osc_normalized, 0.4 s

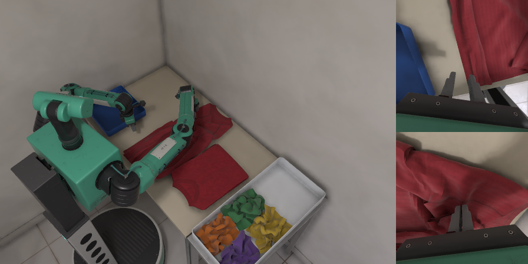R 755 -12 46, 4 -21 -98, 98 20 0, 3. L 433 153 142, 7 -5 -100, -55 -84 0, 28. Base. Camera -203 -844 1543, 47 39 -79, 64 -77 0

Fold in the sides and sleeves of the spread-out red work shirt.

[0.000, 0.002, -0.003, -0.004, 0.002, -0.002, 0.67, 0.000, 0.000, 0.000, 0.000, 0.000, 0.000, 0.49, 0.000, 0.000, 0.000]
